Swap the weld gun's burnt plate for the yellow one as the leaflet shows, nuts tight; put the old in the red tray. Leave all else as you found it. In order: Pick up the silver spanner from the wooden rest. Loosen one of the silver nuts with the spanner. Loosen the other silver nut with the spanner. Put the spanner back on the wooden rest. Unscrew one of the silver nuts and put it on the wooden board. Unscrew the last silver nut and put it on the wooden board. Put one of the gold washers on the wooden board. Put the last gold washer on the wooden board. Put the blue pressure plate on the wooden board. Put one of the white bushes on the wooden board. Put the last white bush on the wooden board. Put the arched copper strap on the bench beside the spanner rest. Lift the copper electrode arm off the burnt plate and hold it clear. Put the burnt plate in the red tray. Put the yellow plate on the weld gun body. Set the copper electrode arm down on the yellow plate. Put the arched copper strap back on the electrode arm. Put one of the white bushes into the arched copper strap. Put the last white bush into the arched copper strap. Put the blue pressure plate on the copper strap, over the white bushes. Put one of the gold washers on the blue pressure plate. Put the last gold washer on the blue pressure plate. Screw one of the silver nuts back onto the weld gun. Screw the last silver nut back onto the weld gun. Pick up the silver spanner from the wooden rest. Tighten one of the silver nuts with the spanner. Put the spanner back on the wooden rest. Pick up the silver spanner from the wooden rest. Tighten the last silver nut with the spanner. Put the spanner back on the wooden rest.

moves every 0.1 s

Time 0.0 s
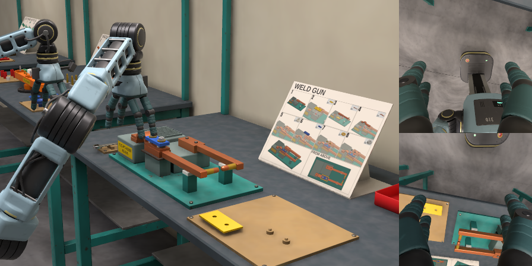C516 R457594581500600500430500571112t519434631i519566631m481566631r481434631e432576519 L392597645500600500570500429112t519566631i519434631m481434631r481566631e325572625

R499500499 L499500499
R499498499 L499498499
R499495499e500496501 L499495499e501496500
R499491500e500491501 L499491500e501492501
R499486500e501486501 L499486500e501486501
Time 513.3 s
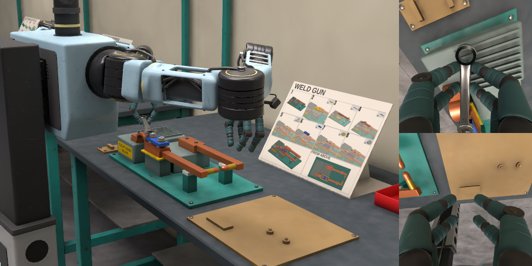C516 R526606588484598492544500410025t519479631i519521632m481520631r481480631e518559518 L453624719500600499598500520012t518514630i519486631m481486631r481513631e378553712

L494485508e496494499
L496485504
hold
hold
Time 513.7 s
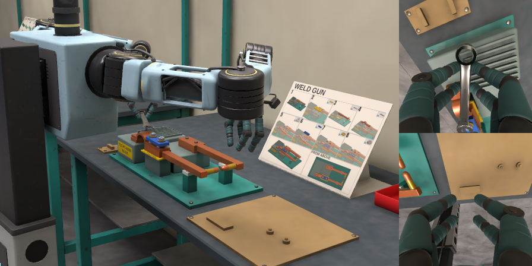C516 R526606588484598492545500410025t519479631i519521632m481520631r481480631e518559518 L452620720500600499598500520012t518514630i519487631m481486631r481513631e377551712

hold
hold
L507496490500502500500
L516494480500505500500
L528494468500517500500
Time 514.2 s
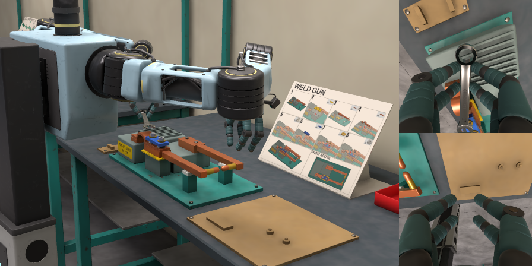C516 R526606588484598492545500410025t519479631i519521632m481520631r481480631e518559518 L454620718500600499598500519012t518514630i519487631m481486631r481513631e379551712

L536495460499529500500
L540497454499540499500
L542498452499545499500e548493496
L542499451499548499500e551494493
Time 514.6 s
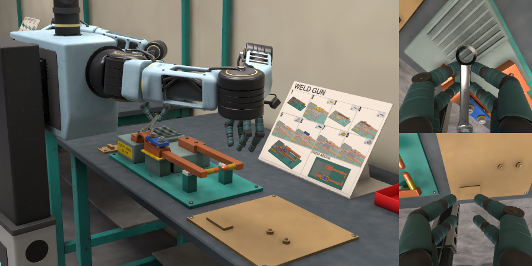C516 R526607588484598492545500410025t519479631i519521632m481520631r481480631e518559518 L467619704499600498598500480011t518514630i519487631m481486631r481513631e392550712

L542499451499549499500
L542499451499550499500
L542499451499550499500
L542499452499549499500
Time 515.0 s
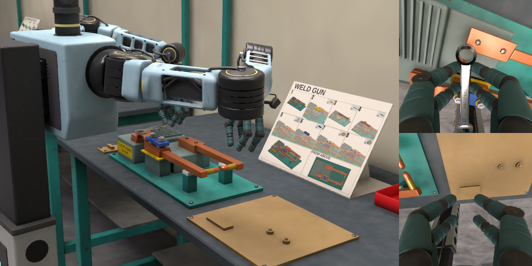C516 R526607588484598492545500410025t519479631i519521632m481520631r481480631e518559518 L481619688498600499572500430012t518514630i519487631m481486631r481513631e409549708

L542499452499549499500
L542499452500549500500
L542499451500550500500
L542499451500550499500
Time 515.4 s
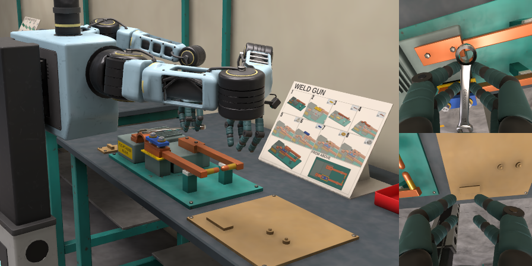C516 R526607588484598492545500410025t519479631i519521632m481520631r481480631e518559518 L495619672497600499523500403011t518514630i519487631m481486631r481513631e426550699

L541500452499548499500
L537502457499542499500
L532504463499534499500
L524506472500523499500r499473484
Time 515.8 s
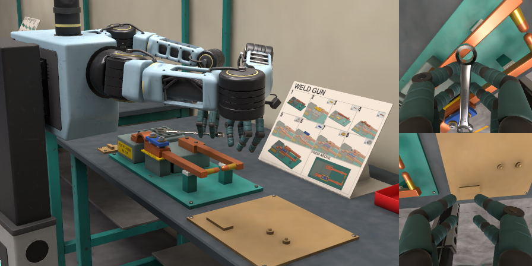C516 R527607588484598492545500410025t519479631i519521632m481520631r481480631e518559518 L508620657497600500473499404011t518514630i519487631m481486631r481513631e439553687

L518508479500514499500
L513510484500507499500
L510510488
L506507492
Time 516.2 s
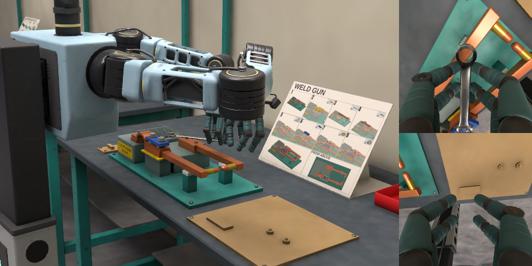C516 R526607588484598492545500410025t519479631i519521632m481520631r481480631e518559518 L514623651497600500461499408011t518514630i519487631m481486631r481513631e445556679

hold
hold
hold
hold
hold
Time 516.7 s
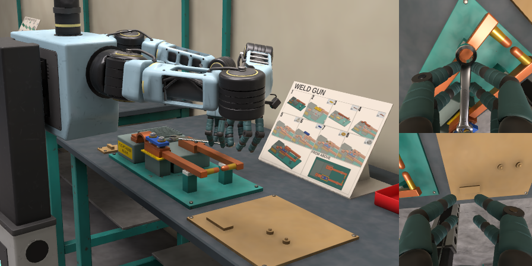C516 R526607588484598492545500410025t519479631i519521632m481520631r481480631e518559518 L515624650498600500461499408011t518514630i519487631m481486631r481513631e445557678

hold
L498499501
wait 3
Lt501486494m499528484r499473484
Lm499528484r499473484
Lm499528484r499473484
L495500501501500501500m499528484r499473484
L489501502m499528484r499473484
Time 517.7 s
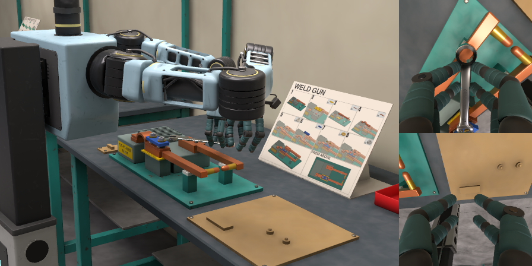C516 R526607588484598492545500410025t519479631i519521632m481520631r481480631e518559518 L515624650497600500461499408012t519514630i519487631m481486631r481513631e445557678

L485501503m499528484r499473484
L482500503m499528484r499473484
L483500503m499528484r499473484
L484500502
